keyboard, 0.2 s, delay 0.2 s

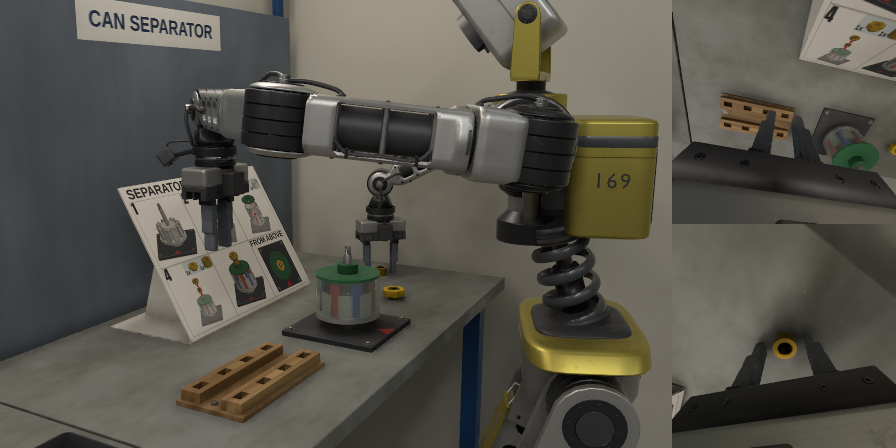R 105 413 1587, 0 100 0, 97 0 25, 52. L -189 232 1066, 0 100 0, 48 0 88, 24. Base. Camera 1248, 0 19 98, 100 0 0

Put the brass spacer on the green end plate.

R> x34
